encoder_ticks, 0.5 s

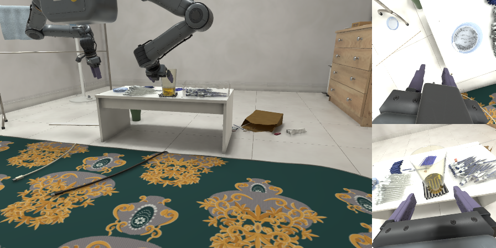R joints 12 67 -108 133 74 -25 -153, 268 -248 416, 82 14 -55, 17 -98 0, 94. L joints 27 61 -55 133 -80 -48 121, 314 259 413, 26 0 -97, -40 -91 -11, 44. Torso joints 9. Base. Camera -929 -959 584, 86 41 -29, 43 -90 -1
2186,2810,824,3556,2894,1761,308,94,2350,2742,1420,3557,1132,1497,3425,44,9,0,0,2048

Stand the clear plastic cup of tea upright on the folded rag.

2109,2830,855,3593,2917,1807,267,94,2350,2742,1420,3558,1131,1497,3427,44,9,0,0,2048
